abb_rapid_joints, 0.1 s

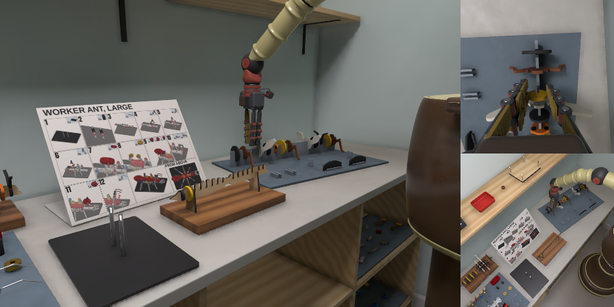R joints -25 46 35 51 0 47 -75, 694 314 107, 0 1 -100, 99 17 0, 34. Torso joints 352. Base. Camera -431 849 338, 90 -36 -23, -37 -93 0
MoveAbsJ [-25.1,46.1,34.6,51.1,0.5,47.4,-75.1], vmax, fine, tool0;
g_MoveTo 33.9;
Set_torso [352.4];
Set_base [0.0,0.0,0.0];

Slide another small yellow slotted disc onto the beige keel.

MoveAbsJ [-25.6,43.9,34.3,52.3,0.4,49.0,-74.6], vmax, fine, tool0;
g_MoveTo 29.9;
Set_base [0.0,0.1,0.0];
